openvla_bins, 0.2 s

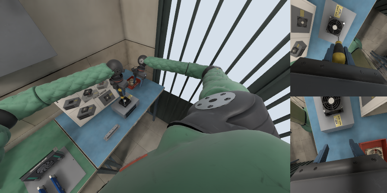R -70 -115 883, -26 84 48, -81 -46 36, 66. L -167 -25 689, 0 63 77, 90 34 -28, 29. Base. Head -38 50. Camera 771, 0 -64 -77

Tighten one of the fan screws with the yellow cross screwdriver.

128 128 128 128 128 128 153 129 129 127 129 164 172 0 128 128 128 128 128
